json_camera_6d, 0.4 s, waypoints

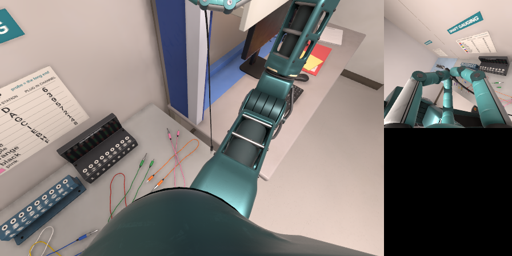R -1 -211 258, -94 31 11, 20 26 95, 4, tips 0 -4 146, 12 7 151, -11 7 151. Base. Camera 1728, 0 -56 -83
{"arm": {"position": [-0.001, -0.211, 0.258], "rotation": [-0.263, -0.916, 0.303, 0.195, 0.257, 0.946], "gripper": 0.004, "thumb": [0.000, -0.004, 0.146], "index": [0.012, 0.007, 0.151], "middle": [-0.011, 0.007, 0.151]}, "base": [0.000, 0.000, 0.000]}

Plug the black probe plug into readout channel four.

{"arm": {"position": [-0.032, -0.179, 0.347], "rotation": [-0.272, -0.898, 0.346, 0.189, 0.302, 0.934], "gripper": 0.000, "thumb": [0.000, -0.004, 0.146], "index": [-0.003, -0.002, 0.142], "middle": [0.004, -0.002, 0.142]}, "base": [0.000, 0.000, 0.000]}
